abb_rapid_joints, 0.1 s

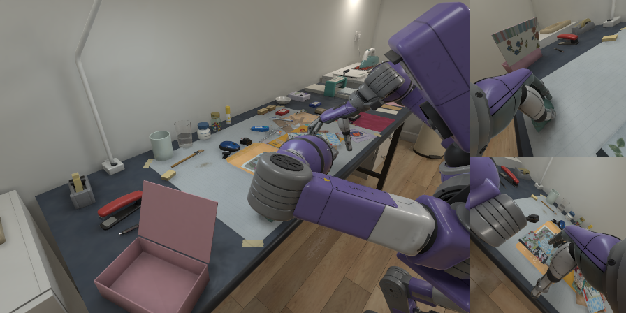R joints 148 35 -72 126 -98 96 -104, 460 -30 162, -1 0 -100, 97 26 -1, 96, tips 15 -12 123, 21 106 124, 4 106 125, -13 107 122. L joints 149 37 -110 125 70 -112 162, 523 192 19, 27 6 -96, -24 -96 -13, 22, tips 16 -28 124, 21 -66 126, 4 -65 125, -12 -61 122. Torso joints 177. Camera 176 649 526, 62 -60 -51, -71 -71 -4
T_ROB_R: MoveAbsJ [148.2,35.1,-71.6,126.3,-97.5,95.9,-104.3], vmax, fine, tool0;
T_ROB_R: g_MoveTo 96.0;
T_ROB_R: Set_thumb [15.0,-12.1,123.0];
T_ROB_R: Set_index [21.1,105.7,124.2];
T_ROB_R: Set_middle [4.0,106.0,125.2];
T_ROB_R: Set_ring [-12.5,106.7,121.6];
T_ROB_L: MoveAbsJ [149.4,37.0,-110.3,124.6,69.6,-112.1,162.1], vmax, fine, tool0;
T_ROB_L: g_MoveTo 22.3;
T_ROB_L: Set_thumb [15.5,-28.3,124.4];
T_ROB_L: Set_index [20.8,-65.7,125.7];
T_ROB_L: Set_middle [4.1,-65.4,125.4];
T_ROB_L: Set_ring [-12.4,-61.5,121.9];
Set_torso [176.9];

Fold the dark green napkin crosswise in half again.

T_ROB_R: Set_thumb [14.9,-12.0,123.1];
T_ROB_R: Set_index [21.1,105.6,124.3];
T_ROB_R: Set_middle [4.0,106.2,125.1];
T_ROB_R: Set_ring [-12.6,106.7,121.6];
T_ROB_L: MoveAbsJ [149.7,37.1,-110.0,124.6,69.9,-112.4,161.9], vmax, fine, tool0;
T_ROB_L: g_MoveTo 70.2;
T_ROB_L: Set_thumb [14.9,-0.1,124.5];
T_ROB_L: Set_index [20.8,-93.4,125.7];
T_ROB_L: Set_middle [4.1,-89.2,126.0];
T_ROB_L: Set_ring [-12.5,-91.8,122.6];
